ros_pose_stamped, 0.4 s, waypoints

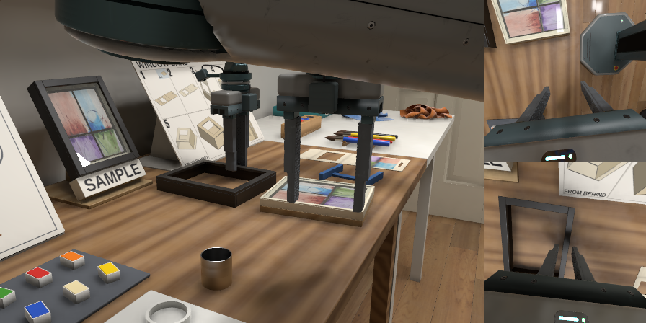R 727 -126 38, 0 0 -100, -6 -100 0, 34. L 425 149 95, 0 0 -100, -100 -10 0, 80. Base. Camera 243 695 297, 48 -84 -26, -87 -49 -1
right_pose: {position: {x: 0.7273, y: -0.1262, z: 0.0377}, orientation: {x: -1.000, y: 0.028, z: 0.000, w: 0.001}}
right_gripper: {position: 0.0336}
left_pose: {position: {x: 0.4245, y: 0.1491, z: 0.0949}, orientation: {x: 0.741, y: -0.671, z: 0.001, w: 0.001}}
left_gripper: {position: 0.0796}
base: {forward: 0.0000, left: 0.0000, turn_left: 0.000}

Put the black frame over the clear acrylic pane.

right_pose: {position: {x: 0.7274, y: -0.1262, z: 0.0377}, orientation: {x: -1.000, y: 0.028, z: 0.000, w: 0.001}}
right_gripper: {position: 0.0000}
left_pose: {position: {x: 0.4246, y: 0.1490, z: 0.0948}, orientation: {x: 0.741, y: -0.671, z: 0.001, w: 0.001}}
base: {forward: 0.0002, left: -0.0002, turn_left: 0.000}
